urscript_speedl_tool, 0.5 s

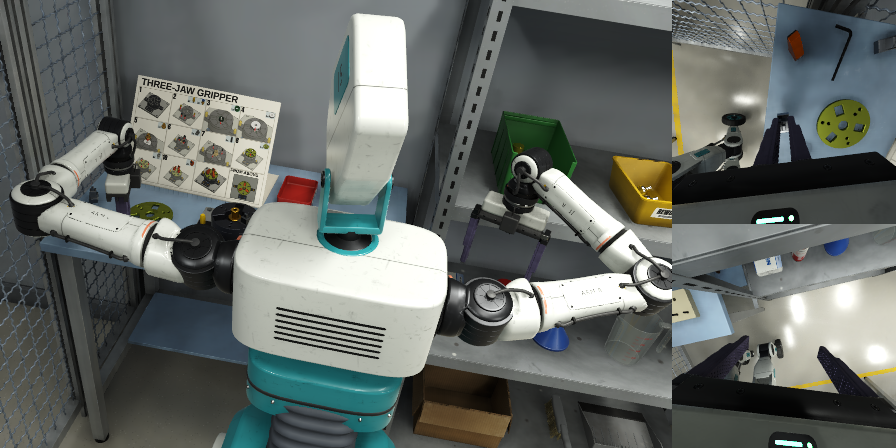R 448 787 997, 0 100 0, 88 0 -47, 128. L -408 906 1167, 0 100 0, -16 0 99, 15. Base. Camera 969, 7 58 81, 99 -12 0

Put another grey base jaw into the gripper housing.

speedl(in_tool([0.000, 0.000, 0.000, 0.00, 0.00, 0.00]), a=5) # right
rq_move(0) # right
speedl(in_tool([-0.194, 0.020, -0.091, 0.00, -0.01, -0.19]), a=5) # left
rq_move(255) # left
set_base([0.000, 0.000, 0.000])
